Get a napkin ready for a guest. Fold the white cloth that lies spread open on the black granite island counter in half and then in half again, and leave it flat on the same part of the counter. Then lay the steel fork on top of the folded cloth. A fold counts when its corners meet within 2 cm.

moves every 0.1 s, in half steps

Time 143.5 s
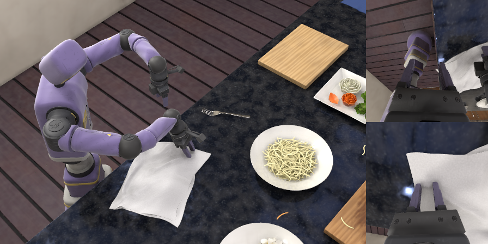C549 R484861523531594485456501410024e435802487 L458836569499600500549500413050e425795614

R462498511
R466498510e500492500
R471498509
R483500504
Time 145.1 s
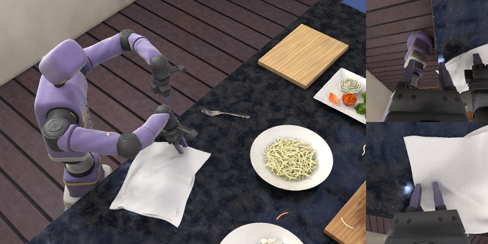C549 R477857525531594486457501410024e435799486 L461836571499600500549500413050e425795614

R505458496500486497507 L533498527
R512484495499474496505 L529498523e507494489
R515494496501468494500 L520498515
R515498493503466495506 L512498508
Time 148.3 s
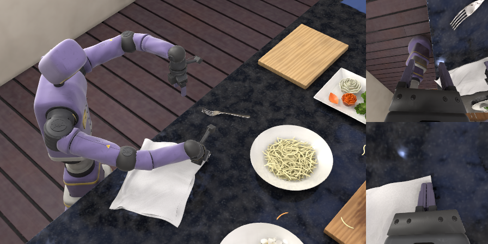C549 R498862519526584547588500452000e432811482 L475836582499600500549500413050e427794610

R490504503498500501506 L497498500
R485504507
R482504510
R482504512
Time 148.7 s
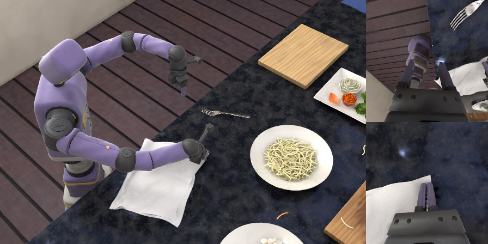C549 R497862521526585547588500452002e432811481 L476836582499600500549500413050e427794610

R480504514
R482504512
R483504511
R485504510501498502518
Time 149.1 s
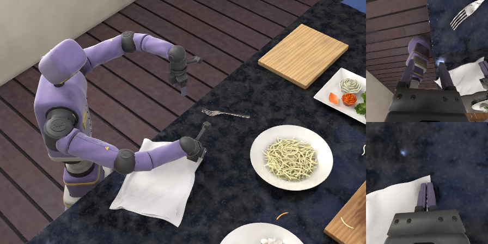C549 R494862523526585547588500452002e431810479 L476836582499600500549500413050e427794610

R482502507501494504500
R482502507502492509527
R484502506502490509500
R483502504499490508512
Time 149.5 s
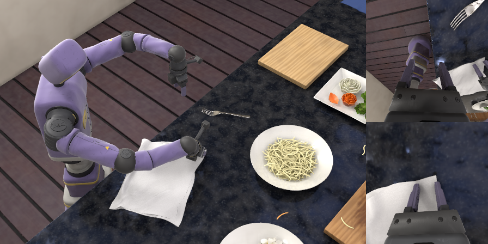C549 R492862525518585549591505458037e431811480 L476836582499600500549500413050e427794610

R481502505498492507500
R481502505497496505511
R481502505495496504500
R481504502494496502511
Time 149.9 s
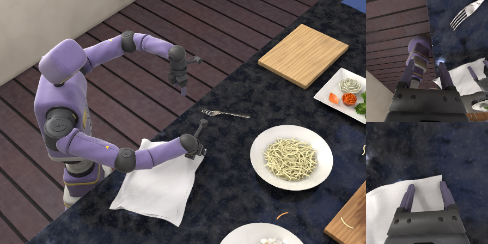C549 R489861526515587548592506461059e432810480 L476836582499600500549500413050e427794610

R480504504496496501500
R483504504496498501505
R483504504494498502500
R483504504494496502500
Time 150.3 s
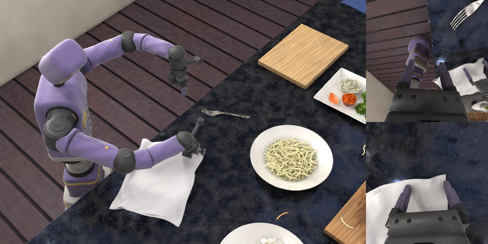C549 R487862527514589544593504463068e431809479 L476836582499600500549500413050e427794610

R486502501
R490502500
hold
hold
R494488499
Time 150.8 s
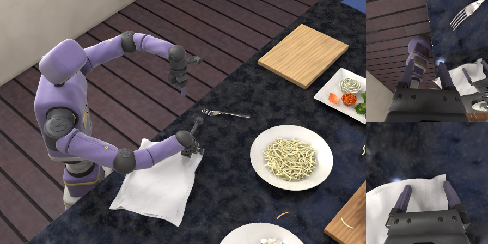C549 R486862527513589544593504464068e431809478 L476836582499600500549500413050e427794610

R496476498501502502464
R506476492508506504500
R518482488515508506460
R521490488515508506460
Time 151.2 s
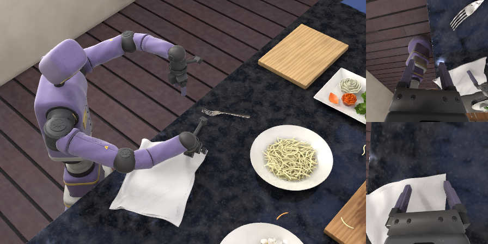C549 R489857525513586550591510460067e431808478 L476836582499600500549500413050e427794610

R518496488511508504460
R508498494507506502460
R499498498503502500472
hold
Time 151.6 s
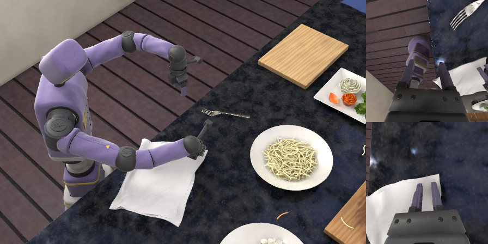C549 R492857524513584553590513458018e432809481 L476836582499600500549500413050e427794611

hold
hold
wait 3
R490496500
hold
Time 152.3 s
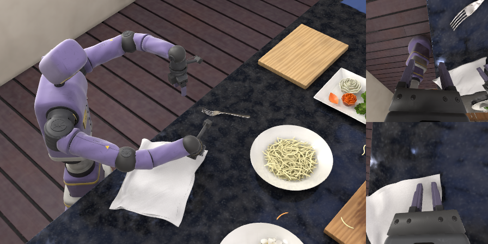C549 R492857524513584553590513458018e432809480 L476836582499600500549500413050e427794610

hold
hold
R502508496502504499500
R508516491503508497500
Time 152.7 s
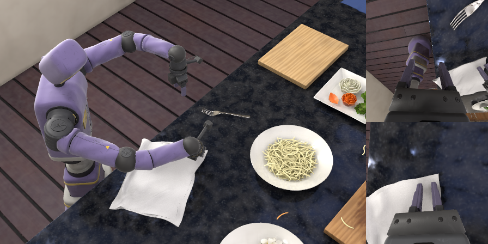C549 R493859523514583554589513456018e432810480 L476836582499600500549500413050e427794610

R505516493
R499514498
R494508499
R493504501
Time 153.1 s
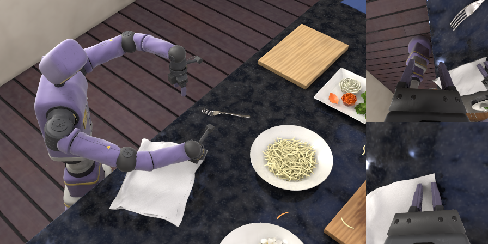C549 R494861522516583554588513455018e432812482 L476836582499600500549500413050e427794610

hold
L495500497502502499494
R490502503 L483500483502510496500
R485500504 L469502466501520494486
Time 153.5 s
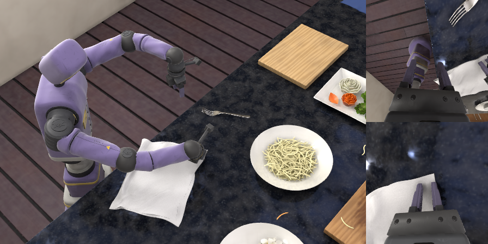C549 R493861523516583554588512455018e432812482 L473836579502600501544500410037e427794611

R483500504 L461504449499530493500
R482502507 L459508438501534492491
R482500507 L460512429501536492500
R485502504 L465516423501536492494e515502472
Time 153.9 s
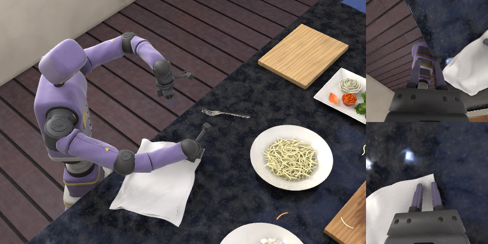C549 R491861524516583554588512455018e431812479 L465839565508600501519499402021e427796610

R490504503495506494500e498494491 L471520415499534493500
R494504502490512485500 L476522408501534494495
R494504502490512485500 L481528404502532493500
R494504502493510488500 L483536405499530493496
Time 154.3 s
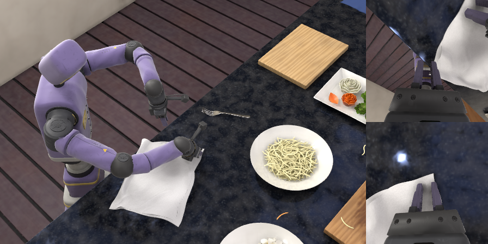C549 R491862524528584547585501448018e430809475 L461845545514599500495500400011e432797599

R494504502495506494500 L487544412499528493500
L489550424499524493500
L492554450499514496500
L495556478499506498500
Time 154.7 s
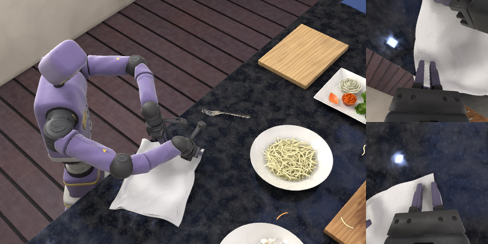C549 R491862524531584546584499446018e429808474 L459856530517599498481501402011e434803586

L495546494
L496534501499502498503
L497518503
L498504501500500500496
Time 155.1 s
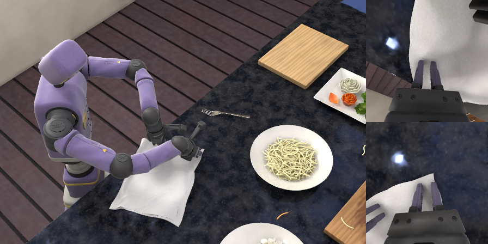C549 R490862524531584546584499446018e429808474 L459863530517598497480501402014e434808585

L498502501500500500494
L497502503500500500494
hold
L498502501
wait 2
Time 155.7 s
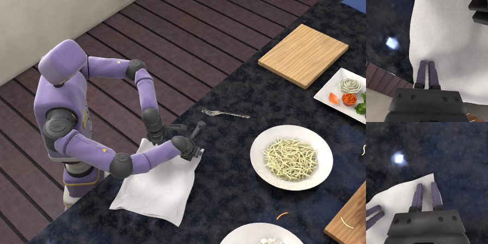C549 R490862524531584546584499446018e429809474 L459863530517599497480501402007e434808584

hold
L487502503499500498505
L477500506
L469500510500500500497
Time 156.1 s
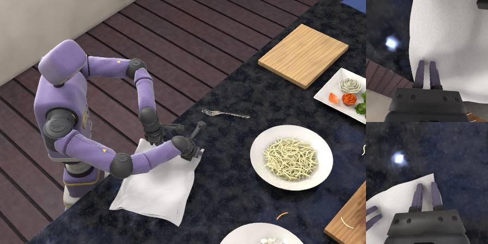C549 R490862524530584546584499446018e429809474 L456863530518598497480500402012e434808586

R497504503499500498500 L466500510e500496510
L465500508
R496504501 L468500508
L468502508500500503503
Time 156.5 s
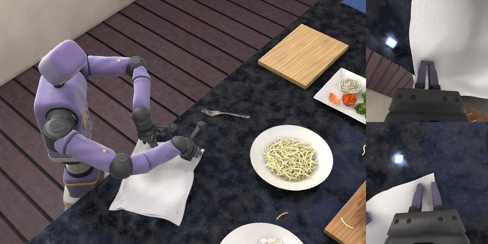C549 R490862524531583546584498446018e429809474 L449863532518598497480500402006e434807588

L468502508
L469500507
L472500507
L484496506
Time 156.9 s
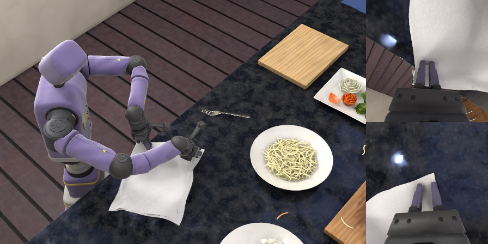C549 R490862524531583546584498446018e429809473 L444862533517598497480500402008e433808590

L494488502
L501474502
L506464501
L507462499
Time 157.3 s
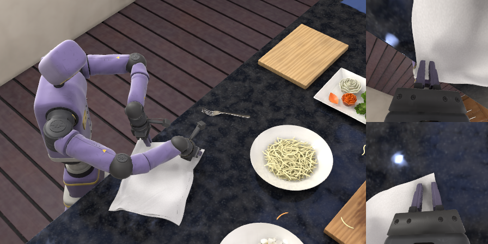C549 R490862524531583546584498446018e429809473 L445856533517599497480500402008e434805590

L506466498
L503480500
hold
L498498501
hold
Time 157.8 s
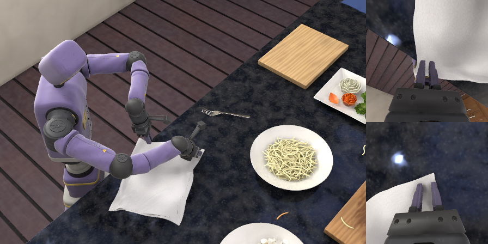C549 R490862524531583546584498446018e429809474 L446853533517599497480500402008e434803590

hold
hold
L498500504
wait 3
R494474499498502501503 L497494500500500500504
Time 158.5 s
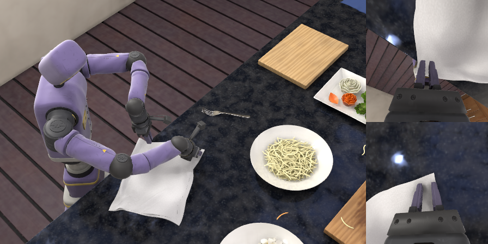C549 R490862524531583546584498446018e429809473 L446853533517599497480500402008e434803590

R493448495497508505511 L493488495500500500513
R489448478495526512500 L486484480501500502500
R482460460492542519505 L478484467501502504516
R480472451492548522500 L474488459501504507500
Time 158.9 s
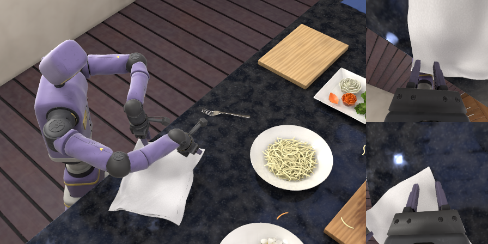C549 R489852519531588537573503432034e428801470 L444850529515599497479501402027e434802586

R479484453491550523506 L476490458501502507507e501492457
R480490454489550525500 L477492459501502507500
R480490454490552526506 L477494462501504507508
R479492453492552525500 L475494461501502507500
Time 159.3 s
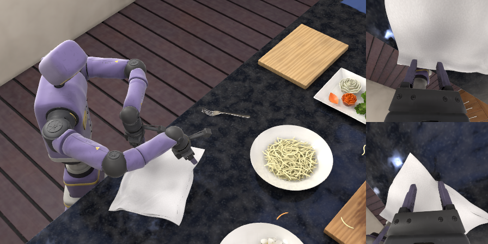C549 R485849508525595520540509409046e426796467 L439849519509600498477501403042e434800576

R478494451491552523507 L474496459501502507508
R477494454489550525500 L477498459502504506500
R479494455490550526504 L477496462501502504506
R480496460492546522500 L479496465499502506500
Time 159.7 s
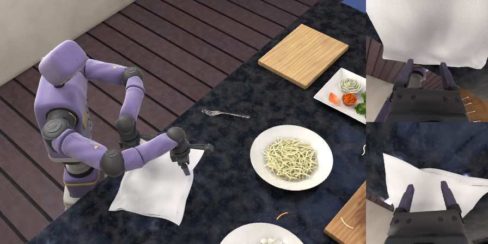C549 R481848497512599507501507400057e426794467 L434848509504600500475501403056e432801566

R480496467492540519503 L480498470499502506504
R483498473493532516500 L482498476501502504500
R486498480495524512500 L486498483500502503500
R492498491497512505500
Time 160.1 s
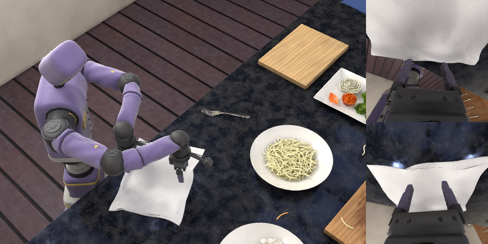C549 R478848491501600501475501403060e426794467 L430848503500600501474501404060e430801559

L497500500
hold
R496498501 L497498503
hold
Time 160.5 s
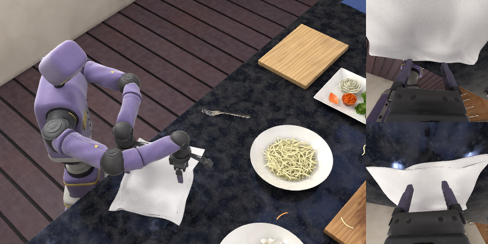C549 R478848490500600500474500404060e426794467 L430848503500600500474500404060e430801559

hold
R497498503
R498500504
hold
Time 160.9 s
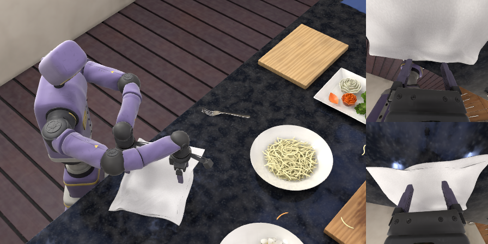C549 R478848490500600500474500403060e426794468 L430848503500600500474500404060e430801559

hold
hold
R515520496500500500503 L507518505500500500505
R534544490500500500496 L515538506500500500508
R528554493 L514550504
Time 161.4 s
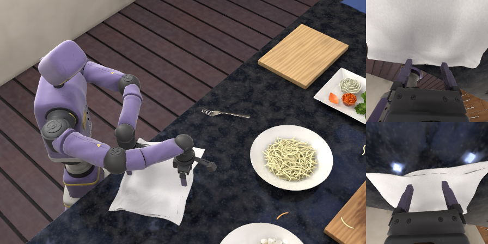C549 R482853489500600500474500403063e429797471 L432852503500600501474501404064e430804559

R513554497 L507554505
R502544499 L498544504499502498500
R496530501 L497532503
R494514502 L497516503
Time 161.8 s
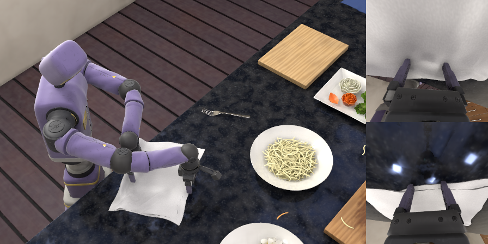C549 R484863488500600500474500403056e431802475 L434863503500600500473500404068e429809559

L497504503
L496500501
L493500504500498500500
L491500502
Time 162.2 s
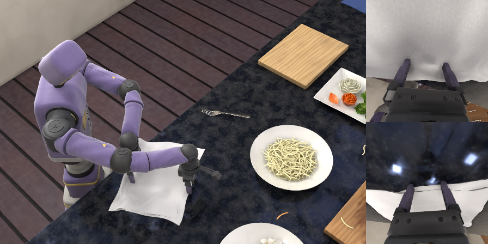C549 R484863488500600500474500403056e431803475 L433863503500600500473500404068e429810559

L491500502500498500500
L490500503
hold
hold
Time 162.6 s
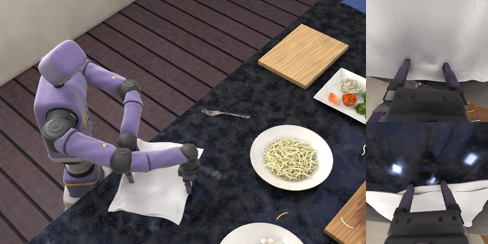C549 R484863488500600500474500403056e431803475 L432863503500600500474500403068e429810559

hold
L494500502
L493500504
L493500504
hold
R494502502500500500504 L495500504
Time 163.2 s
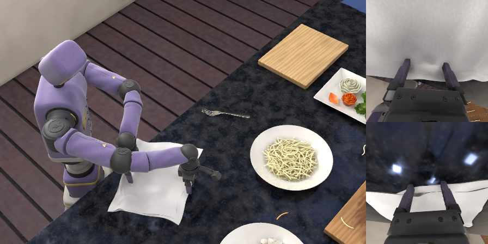C549 R484863488500600500474500403056e431803475 L431863503500600500474500403068e429810559

R494494502 L495502504
R493486504500500500510
R479478509 L495502504501498502500
R463478515502500499500
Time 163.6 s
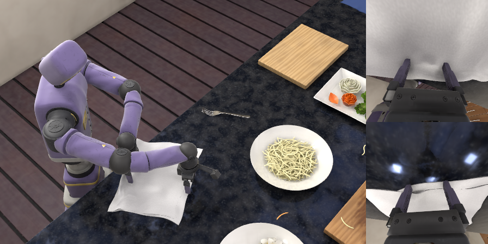C549 R483861489500600500474500403066e430801473 L431863503500600500475500403068e429810559

R454492517e484484472 L495504504502500499500
R456504516503500500500 L497504503e498498494
R471510511 Le498496494
R488514505
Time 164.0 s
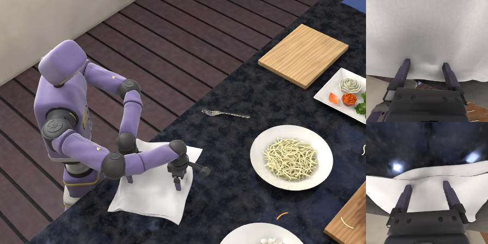C549 R475861492501600502474502403066e426798467 L431863503500600500475500403068e429809559

R497514503
R497510503
hold
hold
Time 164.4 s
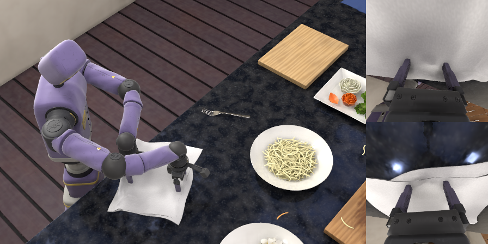C549 R475863492500600501474501403066e426799467 L431863503500600500475500403068e429809559

hold
hold
R498504507502500499490 L499504508501500502490
R499504511502500499490 L499506514501500502490
R500504516501500502490 L500506516502500499490
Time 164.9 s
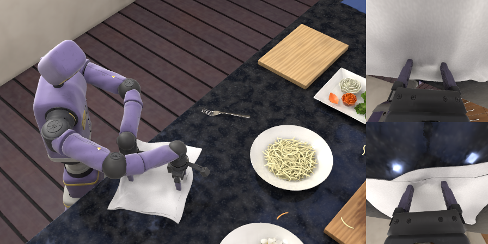C549 R475863493501600501474501403057e427799468 L431863505500600500475500403056e430809560

R501504517501500502490 L501506517502500499490
R501504517503498500490 L502506519500500500490
R500504516502498499490 L501506517501500502490
R499506514502500499490 L500506516503500500490
